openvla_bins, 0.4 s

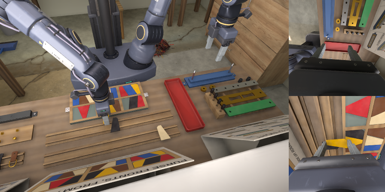R -161 78 745, -2 64 77, -26 -75 62, 68. L 282 -180 729, -2 63 77, 26 75 -61, 75. Camera 674, 2 -64 -77

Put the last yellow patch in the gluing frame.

166 93 160 128 128 128 150 128 128 128 128 128 128 173
